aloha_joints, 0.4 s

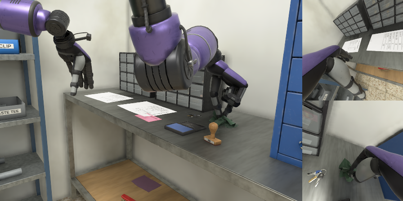R joints 15 13 14 87 -19 -88 55, 685 -709 930, -6 8 -99, 28 -96 -10, 0, tips 27 72 216, 29 96 218, 12 79 110, -17 75 98, -39 74 89. L joints 62 14 -91 88 25 -75 85, 764 -24 1009, 0 0 -100, -100 0 0, 168, tips 26 19 216, 37 -182 218, 7 -183 219, -22 -184 213, -49 -181 180. Torso joints 793. Camera -349 -502 1207, 97 11 -22, 11 -99 1
[1.089, 0.237, -1.596, 1.531, 0.441, -1.309, 1.477, 1.00, 0.026, 0.019, 0.216, 0.037, -0.182, 0.218, 0.007, -0.183, 0.219, -0.022, -0.184, 0.213, -0.049, -0.181, 0.180, 0.264, 0.220, 0.252, 1.514, -0.331, -1.535, 0.955, 0.00, 0.027, 0.072, 0.216, 0.029, 0.096, 0.218, 0.012, 0.079, 0.110, -0.017, 0.075, 0.098, -0.039, 0.074, 0.089, 0.793]

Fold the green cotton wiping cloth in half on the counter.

[1.089, 0.237, -1.596, 1.531, 0.440, -1.308, 1.477, 1.00, 0.026, 0.019, 0.216, 0.037, -0.182, 0.218, 0.007, -0.183, 0.219, -0.022, -0.184, 0.213, -0.049, -0.181, 0.180, 0.238, 0.213, 0.248, 1.512, -0.355, -1.470, 0.996, 0.00, 0.028, 0.087, 0.210, 0.031, 0.081, 0.212, 0.012, 0.079, 0.110, -0.017, 0.075, 0.098, -0.038, 0.073, 0.089, 0.793]
